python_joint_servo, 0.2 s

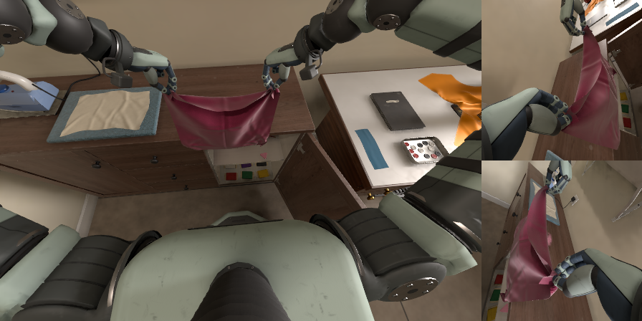R joints 145 44 59 111 47 -24 -57, 472 -128 1016, -1 0 -100, 69 72 -1, 0, tips 13 38 101, 19 48 104, 4 46 103, -9 36 47. L joints 144 47 63 111 54 -23 -57, 470 150 1028, 0 0 -100, -74 67 0, 0, tips 15 -38 102, 20 -48 105, 5 -46 104, -8 -36 47. Torso joints 617. Camera 114 -6 1328, 42 -4 -91, -9 -100 0
right.servo_j([2.523, 0.761, 1.034, 1.941, 0.827, -0.412, -0.995])
right.gripper.move(0.000)
right.move_thumb(0.013, 0.038, 0.101)
right.move_index(0.019, 0.048, 0.104)
right.move_middle(0.004, 0.046, 0.103)
right.move_ring(-0.009, 0.036, 0.047)
left.servo_j([2.520, 0.826, 1.104, 1.944, 0.947, -0.400, -1.001])
left.gripper.move(0.000)
left.move_thumb(0.015, -0.038, 0.102)
left.move_index(0.020, -0.048, 0.105)
left.move_middle(0.005, -0.046, 0.104)
left.move_ring(-0.008, -0.036, 0.047)
torso.move(0.617)

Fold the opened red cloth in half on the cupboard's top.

right.servo_j([2.442, 0.720, 1.000, 1.858, 0.770, -0.369, -1.056])
right.move_thumb(0.014, 0.047, 0.097)
right.move_index(0.018, 0.042, 0.102)
right.move_middle(0.005, 0.043, 0.102)
left.servo_j([2.427, 0.789, 1.081, 1.844, 0.893, -0.355, -1.079])
left.move_thumb(0.014, -0.048, 0.098)
left.move_index(0.018, -0.040, 0.102)
left.move_middle(0.004, -0.040, 0.101)
